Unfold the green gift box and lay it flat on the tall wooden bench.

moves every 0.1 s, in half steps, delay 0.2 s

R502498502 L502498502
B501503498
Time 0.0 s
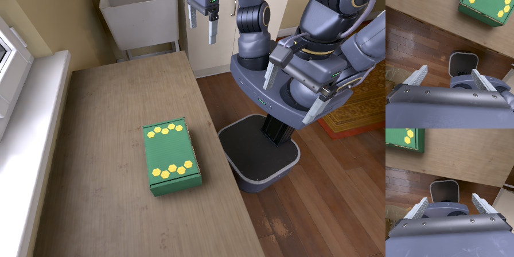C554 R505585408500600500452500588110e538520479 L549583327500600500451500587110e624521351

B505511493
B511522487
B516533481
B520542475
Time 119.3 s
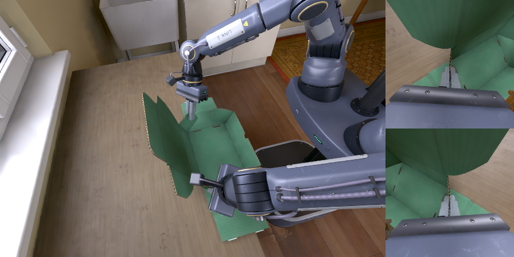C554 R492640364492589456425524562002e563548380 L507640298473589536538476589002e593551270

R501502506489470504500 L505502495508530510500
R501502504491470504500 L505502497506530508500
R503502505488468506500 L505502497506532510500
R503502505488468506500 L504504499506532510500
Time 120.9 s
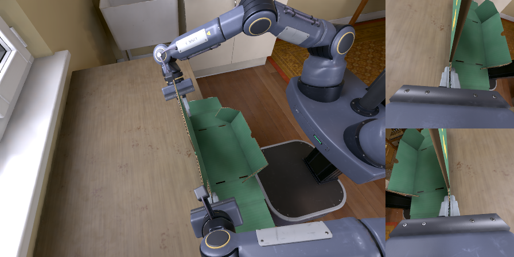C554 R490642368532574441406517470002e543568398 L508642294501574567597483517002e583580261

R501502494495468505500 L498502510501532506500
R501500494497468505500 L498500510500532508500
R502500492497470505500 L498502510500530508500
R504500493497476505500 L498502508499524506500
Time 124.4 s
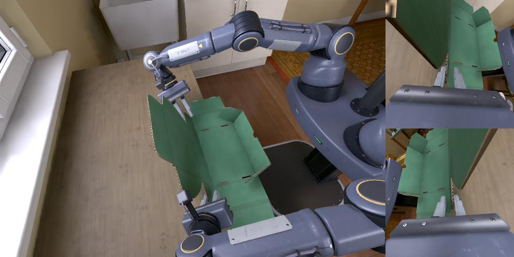C554 R489642368546569445411539475019e538581400 L507642293516569570590461518019e573590270

R487478522500500500505 L499476477
R495476515 L504476484
R500476508500498502500 L506476493500502502500
R506478508504490511503 L513478499492510508503
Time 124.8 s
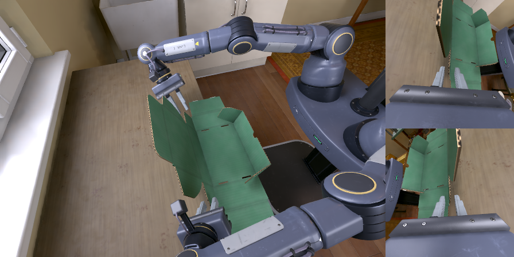C554 R485638373546570445411539475022e536586406 L505637287516569570590461518022e569595276

R515476507505480522500 L520476502486518517500
R531474507506476526500 L532474503483524521500
R541474511508476526500 L540474505481524520505
R548474515508474526500 L545474508481524520500
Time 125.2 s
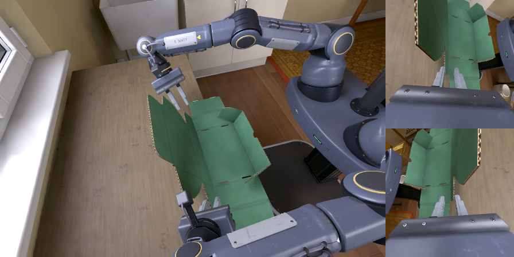C554 R488633374543577452411529466025e540574400 L509633288517577562595471510025e575581270

R550476515509474525505 L551476510481524518500
R552478514509476525500 L553478510481524518500
R551480511509476525500e562424479 L555480510481524518500e556438486
R549484511508474526500 L553484510481526520500
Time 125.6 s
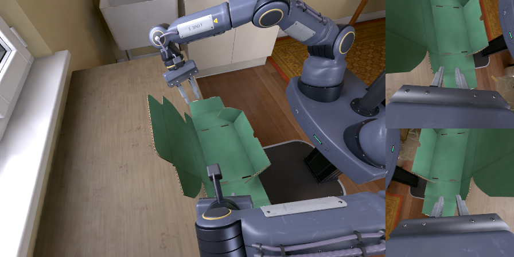C554 R498628377535587464414514451030e553554392 L519628289515587547599486496027e588563265

R543492510508476526500 L547488511483526519505
R539496509509476525500 L539494511483524519500
R536498506509476525500 L535498510481524518500
R534500502509476525500e556466480 L532500511481524518500
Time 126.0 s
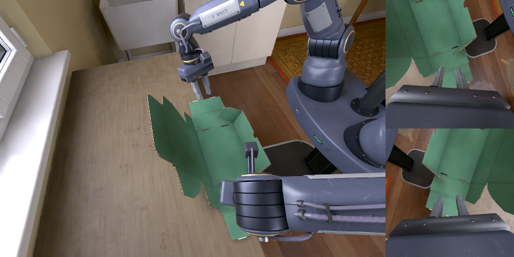C554 R508626379523594475424501436030e566540389 L529626292509594532597498478027e599551264

R535500500509476525500e558472470 L531500515483524519503
R533498497507476524500e558476468 L529500517483522519500
R534496495507476524500e560480469 L529498519483524519500
R534498495509476525500e565482467 L528498523483524519500
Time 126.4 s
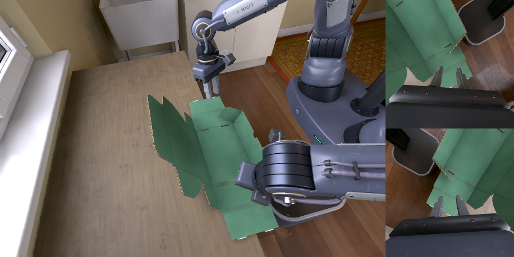C554 R515626379508598483437492423030e580533384 L535626294500598519591508460032e608543266

R534500493509478525500e564484471 L525500524483522519500
R535500491507476524500 L523500526481524520500
R535502489507476524505 L522500528481524518500
R534502487506476526500e564488488 L522500530481524518500
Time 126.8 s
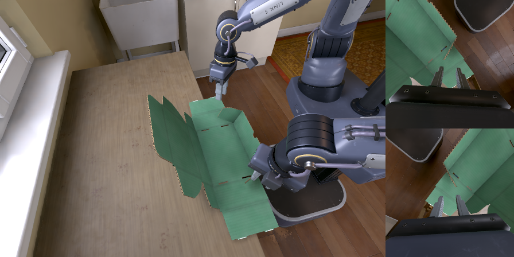C554 R522626377492599489454486412030e594528380 L541627299488599506581514443030e614536270

R532504485508476526500 L522502530483524519505
R532504485509476525500e560494489 L522502532483524521500
R531502482507476524500 L519504533483524521503
R529502480507478524500 L517502533483524519500
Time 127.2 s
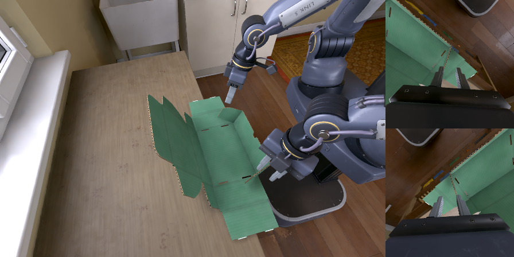C554 R529627374475596491474485405035e608526378 L545627305474596497567516427030e619531275

R529504480507478522500 L516502530484522517500
R519502488505486515500 L512500521490514510500
R507500497
R500500500500500500503
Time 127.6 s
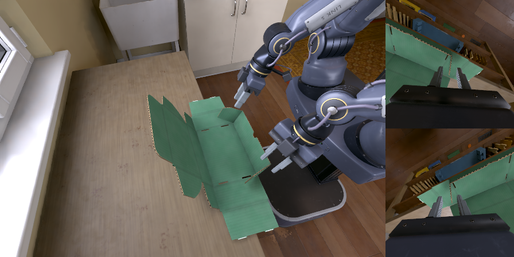C554 R534628370462592491491486401035e617524380 L548628311462592491553514416033e621529279

hold
hold
hold
R502498502500500500503
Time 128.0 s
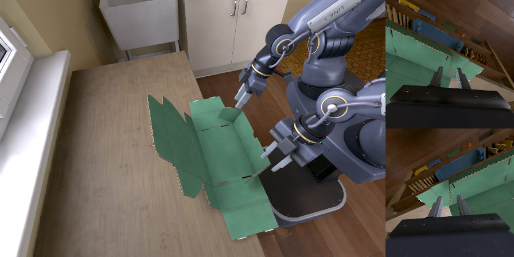C554 R534628370462592491491487401035e617524380 L548628311462592491553514416033e621529279

R502498502500500500496
hold
hold
L502498502500500502500
R502502500500500500496 L502500502500500502503
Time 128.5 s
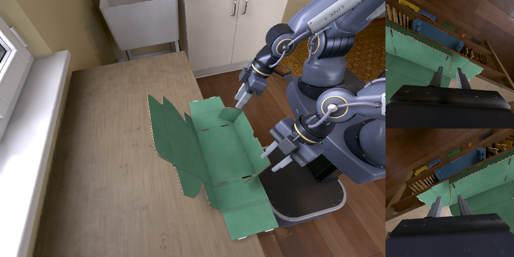C554 R534628370462592491491487401035e617524380 L548628311462592491553514416033e621529279

R498508502 L498508500
R494516501498502500497 L494518499500500500496
R490522500 L490526498
R488526499500500500497 L490528500
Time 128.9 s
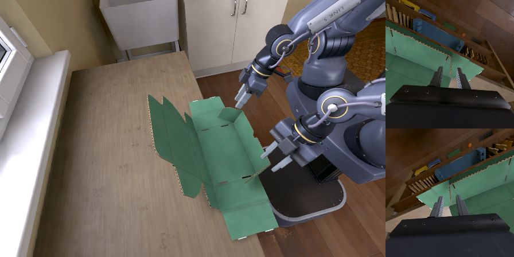C554 R534629370462592491491486401027e615525379 L548629311461592491553514416033e619530278

R488528497500500500500 L490528498500498498496
R491530496 L488526497
R492526498498502500500 L490524498500500500496
R492520498 L494520499
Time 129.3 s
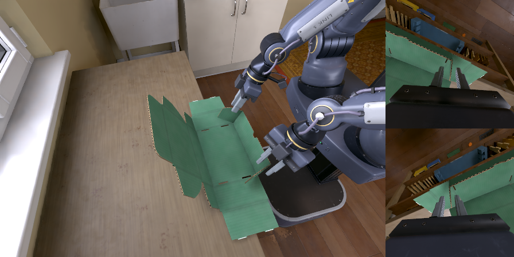C554 R531635369462592491490486401024e607526377 L545636310462592491554514417029e613533277

R496510499 L498510500500500500496
R500502502500500500503 L500502500500500500495
L502498500
R504498501500500500496 L502498500498500500496
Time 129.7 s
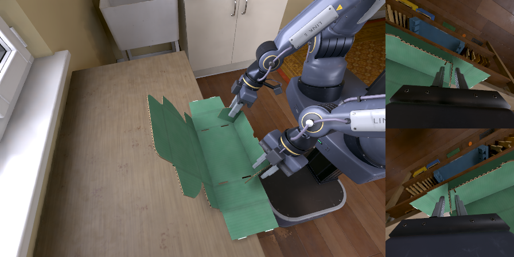C554 R529639368462592491489486402024e604527377 L543639310463592491554514417027e610534277

L502498500498500500496
L502498500500500500496
R500498502500500500496 L502498502500500500496
R500498502500500500496
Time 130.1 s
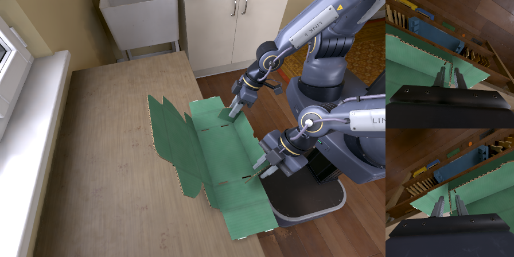C554 R530639368462592491489486402025e604527377 L543639310463592491554513417024e610534277

R502500502 L502500502500500500496
L502500500500500500496
R502498500500500500496 L502498500500500500496
R502498500500500500496
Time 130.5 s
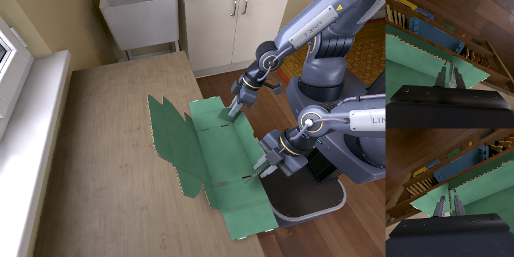C554 R530639369463592491489486402017e604527377 L543639310463592491554513417020e610534277

L502498500500500502496
R502500502500500500496 L502500500500500502496
L502498502500500500500
L502498502
